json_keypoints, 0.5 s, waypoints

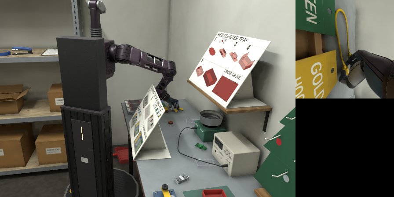R 413 -408 4, -40 -50 -77, 81 -58 -5, 2, tips 15 29 90, 15 50 91, 6 37 53, -8 36 47, -18 35 43. Base. Camera -1157 -751 705, 88 32 -35, 34 -94 1
{"arm": {"points": [461.2, -348.4, 95.9, 403.6, -401.9, 4.5, 421.6, -414.7, 3.3], "thumb": [14.6, 29.0, 90.1], "index": [15.2, 50.0, 91.0], "middle": [5.6, 37.4, 52.9], "ring": [-8.4, 36.0, 47.2], "little": [-18.4, 35.0, 42.9]}, "base": [0.0, 0.0, 0.000]}

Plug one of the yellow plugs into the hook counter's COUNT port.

{"arm": {"points": [452.6, -342.3, 150.2, 389.5, -397.8, 64.0, 406.6, -407.3, 59.9], "thumb": [14.6, 36.0, 87.1], "index": [16.2, 43.0, 88.0], "ring": [-8.5, 35.5, 47.6], "little": [-18.0, 34.9, 43.4]}, "base": [-0.1, -0.1, 0.000]}
